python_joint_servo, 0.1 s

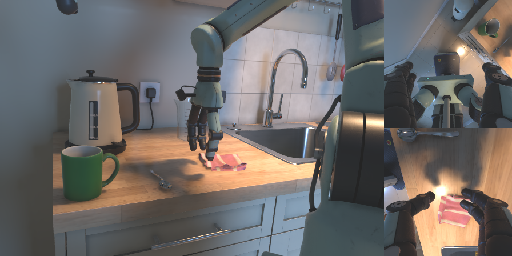R joints -84 -14 -113 112 -55 67 20, 385 -551 63, -1 0 -100, 64 -76 0, 59, tips 0 -42 177, 15 40 178, -15 40 178. L joints -47 25 -1 73 -53 118 96, 448 -42 356, 0 0 -100, 0 -100 0, 152, tips 0 92 177, 15 -91 178, -15 -91 178. Torso joints 485. Camera 160 179 290, 33 -92 -23, -93 -35 6
right.servo_j([-1.469, -0.237, -1.974, 1.956, -0.953, 1.176, 0.340])
right.gripper.move(0.059)
right.move_thumb(0.000, -0.042, 0.177)
right.move_index(0.015, 0.040, 0.178)
right.move_middle(-0.015, 0.040, 0.178)
left.servo_j([-0.822, 0.439, -0.024, 1.279, -0.930, 2.065, 1.678])
left.gripper.move(0.152)
left.move_thumb(0.000, 0.092, 0.177)
left.move_index(0.015, -0.091, 0.178)
left.move_middle(-0.015, -0.091, 0.178)
torso.move(0.485)

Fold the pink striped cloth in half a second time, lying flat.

right.servo_j([-1.419, -0.252, -2.003, 1.912, -0.945, 1.177, 0.382])
right.gripper.move(0.040)
right.move_thumb(0.000, -0.031, 0.177)
right.move_index(0.015, 0.028, 0.178)
right.move_middle(-0.015, 0.029, 0.178)
